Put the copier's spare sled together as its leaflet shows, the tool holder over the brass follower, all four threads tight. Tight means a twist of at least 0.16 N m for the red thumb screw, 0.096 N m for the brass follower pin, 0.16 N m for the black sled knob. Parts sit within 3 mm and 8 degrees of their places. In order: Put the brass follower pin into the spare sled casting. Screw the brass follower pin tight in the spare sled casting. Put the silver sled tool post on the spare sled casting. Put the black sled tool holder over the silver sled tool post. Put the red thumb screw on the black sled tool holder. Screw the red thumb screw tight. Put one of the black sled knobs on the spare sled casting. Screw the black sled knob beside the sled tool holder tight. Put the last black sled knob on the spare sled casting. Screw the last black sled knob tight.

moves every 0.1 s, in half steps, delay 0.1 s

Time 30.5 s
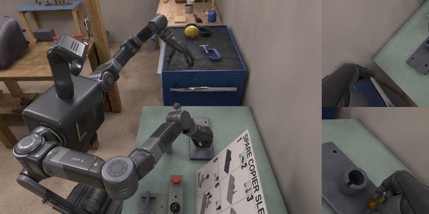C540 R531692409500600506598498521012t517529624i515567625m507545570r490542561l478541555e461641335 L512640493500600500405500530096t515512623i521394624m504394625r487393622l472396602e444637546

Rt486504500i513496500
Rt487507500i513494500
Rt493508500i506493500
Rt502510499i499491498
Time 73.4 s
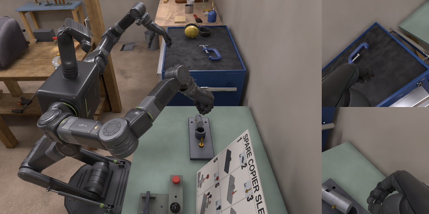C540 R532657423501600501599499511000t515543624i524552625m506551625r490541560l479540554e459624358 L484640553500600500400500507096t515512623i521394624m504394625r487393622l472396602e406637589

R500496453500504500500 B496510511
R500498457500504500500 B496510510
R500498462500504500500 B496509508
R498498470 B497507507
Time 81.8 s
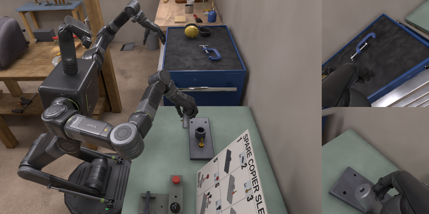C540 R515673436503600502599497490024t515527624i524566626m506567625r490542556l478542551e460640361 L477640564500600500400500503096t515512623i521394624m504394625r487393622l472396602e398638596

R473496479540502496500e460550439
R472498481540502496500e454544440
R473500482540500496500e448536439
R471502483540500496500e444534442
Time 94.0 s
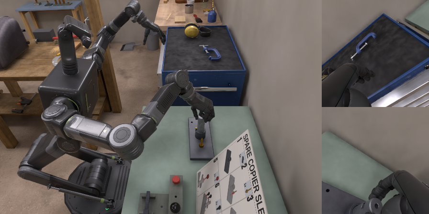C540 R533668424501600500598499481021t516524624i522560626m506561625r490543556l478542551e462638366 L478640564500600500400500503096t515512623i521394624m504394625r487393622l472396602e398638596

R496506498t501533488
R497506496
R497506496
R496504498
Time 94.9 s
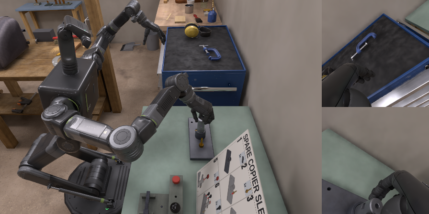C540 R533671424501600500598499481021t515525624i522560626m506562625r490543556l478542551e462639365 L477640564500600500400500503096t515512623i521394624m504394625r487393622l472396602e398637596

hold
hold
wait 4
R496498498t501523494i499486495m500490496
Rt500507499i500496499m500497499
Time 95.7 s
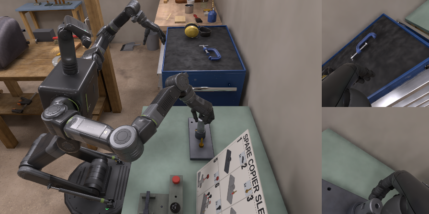C540 R533671425501600500598499481021t514524624i522560626m506562625r490543556l478542551e462639365 L477640564500600500400500503096t515512623i521394624m504394625r487393622l472396602e398638596

Rt500499500i500501500m500501500
R499498497i499502500m500501500
Rt500499500i499502500m500502500
Rt500498500i499502500m500502500
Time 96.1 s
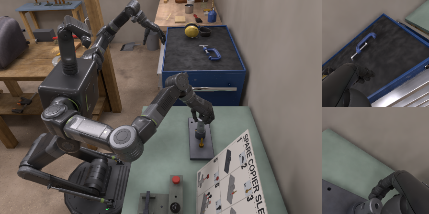C540 R533671425501600500598499481026t514522624i522562626m506564626r490543556l478542551e462639366 L477640564500600500400500503096t515512623i521394624m504394625r487393622l472396602e398637596

Rt500495499i499508499m500506499r500499502l500499501
Rt501491499i500514499m500511499l501498503
Rt501495500i501511499m500509500r500498506l501497504
Rt500500501i502506500r500499504l501499505
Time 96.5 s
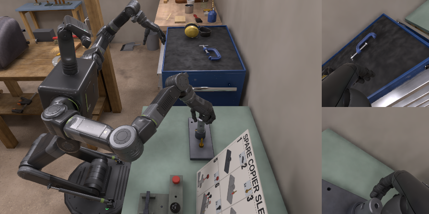C540 R533671424501600500598499481042t515516624i522573625m506572625r490542558l478540553e462639366 L477640564500600500400500503096t515512623i521394624m504394625r487393622l472396602e398637596

R496494498l500499504
R496480498t500503500r500500502
R494466495r500500502l500500502
R486458484500496500500r500500502
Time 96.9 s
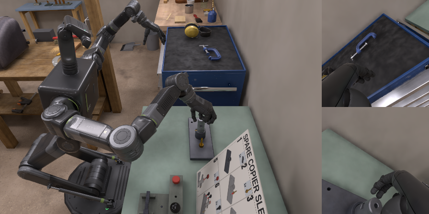C540 R533669424501600500598499481043t515518624i523576626m506575625r490541563l478539558e462638366 L477640564500600500400500503096t515512623i521394624m504394625r487393622l472396602e398637596

R473462466500492500500r500500502l501500502
R455478443500486500500r500500502
R441492427500482500500
R435502421500480500500
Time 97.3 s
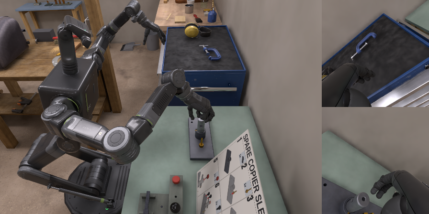C540 R527663417501600500599499488042t515518624i523576626m506575625r490541565l479539560e455637354 L477640564500600500400500503096t515512623i521394624m504394625r487393622l472396602e398637596

R438506425499480502500
R452506441501486503500
R465502459501492503500
R482500479500496500500
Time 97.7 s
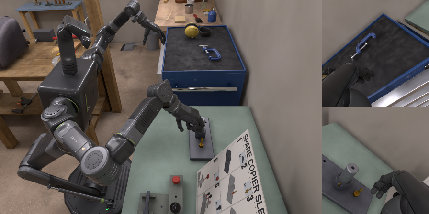C540 R516664403501600500600499499042t515518624i523576626m506575625r490541565l479539560e444639342 L477640564500600500400500503096t515512623i521394624m504394625r487393622l472396602e398637596

hold
hold
hold
hold
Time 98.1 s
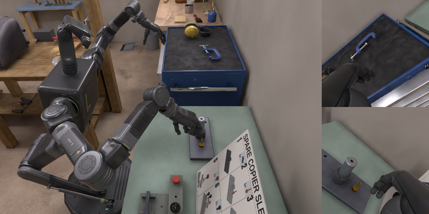C540 R514665401501600500600499501042t515518624i523576626m506575625r490541565l479539560e443640341 L477640564500600500400500503096t515512623i521394624m504394625r487393622l472396602e398637596

hold
R497498496
hold
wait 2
B501498494
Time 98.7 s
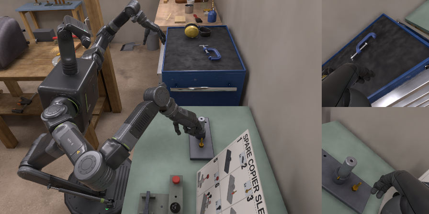C540 R514665401501600500600499501042t515518624i523576626m506575625r490541565l479539560e443640341 L477640564500600500400500503096t515512623i521394624m504394625r487393622l472396602e398637596

B504491480
R500498496 B508483462
R501500489502500501500 B510476447
B511472439
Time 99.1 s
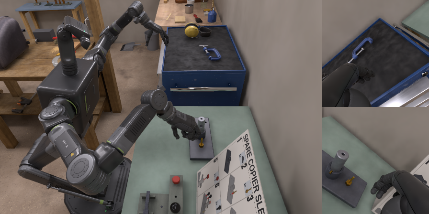C540 R511664387501600500600499493042t515518624i523576626m506575625r490541565l479539560e433640329 L486640552500600499401500510096t515512623i521394624m504394625r487393622l472396602e413637587

B512472438
B510477447
B507483461
B503492481
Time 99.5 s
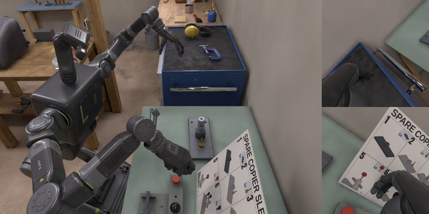C540 R502665353500600501597500477042t515518624i523576626m506575625r490541565l479539560e416640311 L505640520499600500404499527096t515512623i521394624m504394625r487393622l472396602e436638570

hold
hold
hold
hold
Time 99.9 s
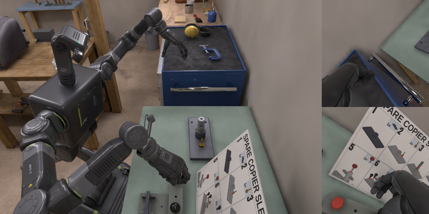C540 R499664351501600500597499475042t515518624i523576626m506575625r490541565l479539560e415640311 L506640518500600500404500528096t515512623i521394624m504394625r487393622l472396602e437638569

hold
hold
hold
hold
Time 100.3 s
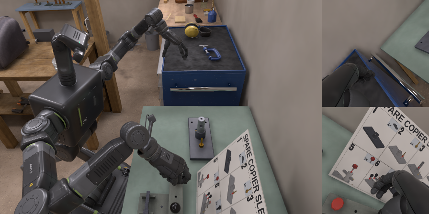C540 R500665351500600500597500475042t515518624i523576626m506575625r490541565l479539560e415640311 L506640517500600500404500528096t515512623i521394624m504394625r487393622l472396602e437637569

R480504487500496500500
R459512470500492500500
R434522453500486500500
R421530443500482500500
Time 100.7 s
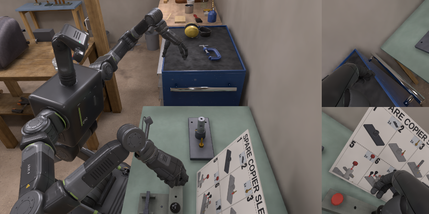C540 R495666347500600500598500479042t515518624i523576626m506575625r490541565l479539560e406642307 L506641517500600500404500528096t515512623i521394624m504394625r487393622l472396602e437637569

R416538441500482500500
R420540445500482500500 L498498499
R439540457500486500500
R460534473502490501500
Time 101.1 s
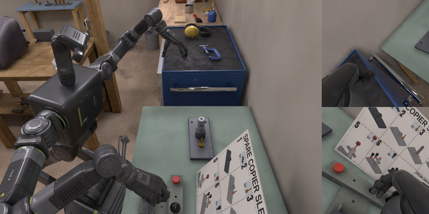C540 R479674336501600500600499491042t515518624i523576626m506575625r490541565l479539560e384645303 L506640517500600500404500528096t515512623i521394624m504394625r487393622l472396602e437637569

R481522488
hold
hold
hold
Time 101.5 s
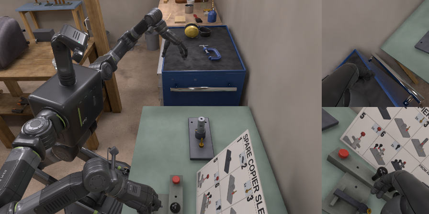C540 R475678333500600501600500494042t515518624i523576626m506575625r490541565l479539560e380645302 L506640517500600500404500528096t515512623i521394624m504394625r487393622l472396602e437637569

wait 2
R501514498497500501500t500505500i500495500m500495500
R501530498
R500540500i500495500m500495500
R500538500
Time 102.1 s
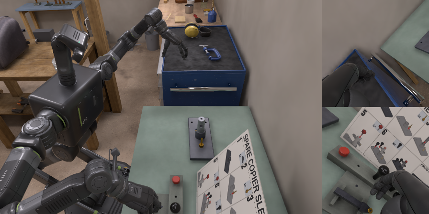C540 R475682333500600499600500494034t515522624i523571626m506571625r490541565l479539560e380646302 L506640517500600500404500528096t515512623i521394624m504394625r487393622l472396602e437637569

R500532500t501510498i500495499m500495498r500500499l500501498
R498524499t500501500i500499500m500499500r500500501l500501500
Rt500506499i500496499m500497499r500500499l500500499
R498504499t499496501i500502500m500502501r500500501l500499501
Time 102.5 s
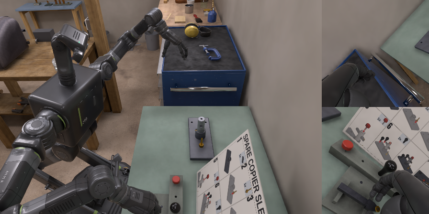C540 R475688333500600499600500494025t516527624i523568625m506567625r490541565l479540559e379647303 L506640517500600500404500528096t515512623i521394624m504394625r487393622l472396602e437637569

hold
hold
Rm500501500
hold
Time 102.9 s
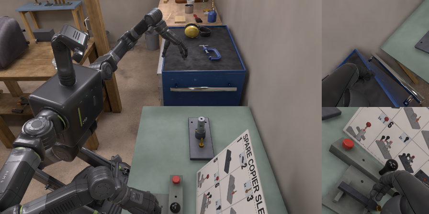C540 R476689333500600499600500494030t515524624i523569625m506569625r490541566l479539560e379647303 L506640517500600500404500528096t515512623i521394624m504394625r487393622l472396602e437637569

hold
R500498500
hold
hold
R500498500
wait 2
Rt500505500i500496500m500495500
hold
Rt500505500m500495500
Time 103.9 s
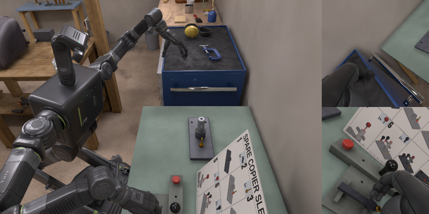C540 R476689333500600499600500494023t515527624i523567625m506565625r490541566l479539560e380647303 L506640517500600500404500528096t515512623i521394624m504394625r487393622l472396602e437637569

Rt500504500i500496500m500495500
Rt500504500m500495500
Rt500504500i500496500m500495500
Rt500502500i500496500m500495500
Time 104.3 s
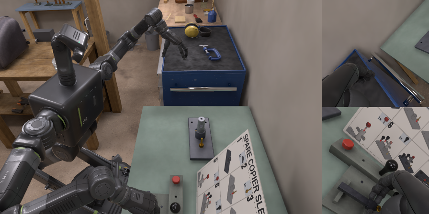C540 R476689333500600499600500494015t515531625i523563625m506561626r490541566l479539560e380647303 L506640517500600500404500528096t515512623i521394624m504394625r487393622l472396602e437637569

Rt500499500m500500499
Rt500504499i500499500m500498499
Rt501513497i499497499m500495498r500500498l500501498
Rt502520494i499494498m499491497r500500497l501500497
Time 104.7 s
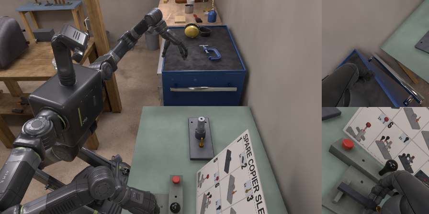C540 R476689333500600499600500494014t515531625i523561625m506560625r490541566l478539559e380647303 L506640517500600500404500528096t515512623i521394624m504394625r487393622l472396602e437637569

Rt502521493i499492497m499490496l501501497
R503488504t502521492i499490496m499489495r500500497l501501497
R507468508i499490497r500500497
R524452524t502520493l500500498
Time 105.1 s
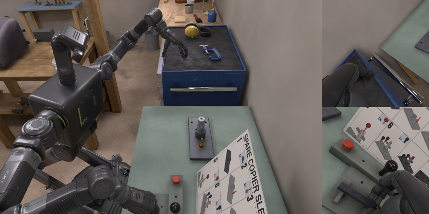C540 R476686334500600499600500494012t515533624i524561625m506559625r490541562l479540555e381647303 L506640517500600500404500528096t515512623i521394624m504394625r487393622l472396602e437637569

R548450547503500499500r500500497l500500498e570490505
R567456571504498500500
R575464577r500501497l500501498
R576476580503500499500
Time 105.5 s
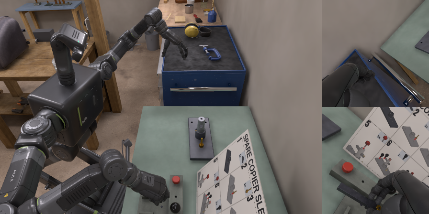C540 R488678346499600501600501495012t515533624i524561625m506559625r490541559l479540553e399646305 L506640517500600500404500528096t515512623i521394624m504394625r487393622l472396602e437637569

R574478579503500499500
R571482580503500499500r500501498l500501498
R571484580503500499500
R571486580504500497500
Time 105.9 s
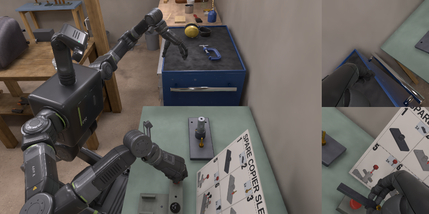C540 R504675362499600503600501495012t515533624i524561625m506559625r490542556l478542551e420645313 L506640517500600500404500528096t515512623i521394624m504394625r487393622l472396602e437637569

R572486582504500497500
R572490582503500499500
R570492583503500499500
R567494584504500497500
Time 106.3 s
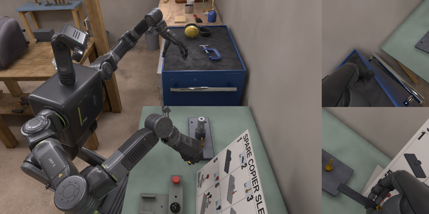C540 R519673380499600505600501495012t515533624i524561625m506559625r490542556l478542551e438643326 L506641517500600500404500528096t515512623i521394624m504394625r487393622l472396602e437637569

R561496586504498497500
R550500578
R535504563501500498500
R517504540
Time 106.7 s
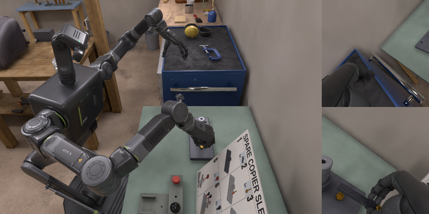C540 R530673396499600506600501496012t515533624i524561625m506559625r490542556l478542551e449642340 L506641518500600500404500528096t515512623i521394624m504394625r487393622l472396602e437637569

R505500516
hold
hold
R498496499503500499500
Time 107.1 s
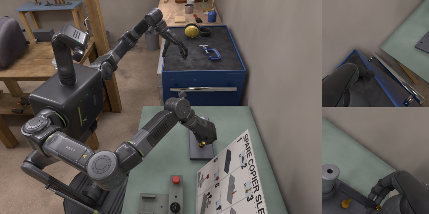C540 R531674398500600506600500495012t515533624i524561625m506559625r490542556l478542551e450642342 L506640517500600500404500528096t515512623i521394624m504394625r487393622l472396602e437637569

hold
Rt501520493i498489496m500490496r499501500
R496498500500502500500
R492498503501504498500
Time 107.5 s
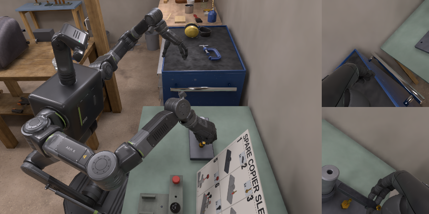C540 R531674398500600507600500495012t515533624i524561625m506559626r490543556l478542551e450643342 L506640517500600500404500528096t515512623i521394624m504394625r487393622l472396602e437637569

R493496505501504498500
R494496503501504498500
R494496503501504498500
R494496503501504498500
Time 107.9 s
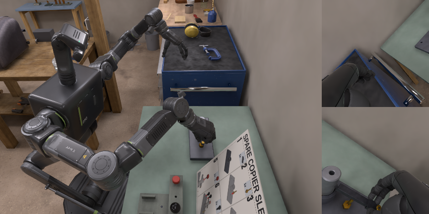C540 R531674399502600508600499492012t515533624i524560625m506559626r490543556l478542551e450643342 L506640517500600500404500528096t515512623i521394624m504394625r487393622l472396602e437637569

R495496506501504498500
R495496509
R497498510
R499498511
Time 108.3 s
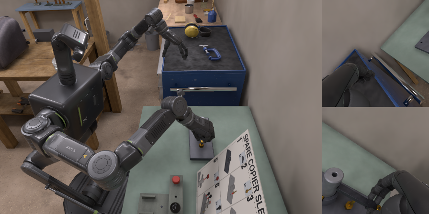C540 R530674401502600508599498490012t514533624i524560625m506560626r490543556l478542551e450642343 L506640517500600500404500528096t515512623i521394624m504394625r487393622l472396602e437637569

R499496515
R498496499
R495496497t504520493i498490496
hold
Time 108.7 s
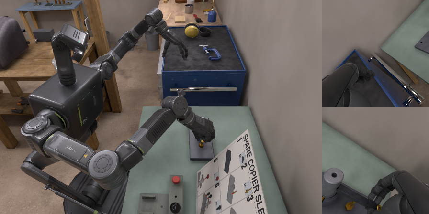C540 R530674401502600508599498490012t514533624i524560625m506560626r490543556l478542551e450642343 L506641517500600500404500528096t515512623i521394624m504394625r487393622l472396602e437638569

hold
hold
hold
R497496494
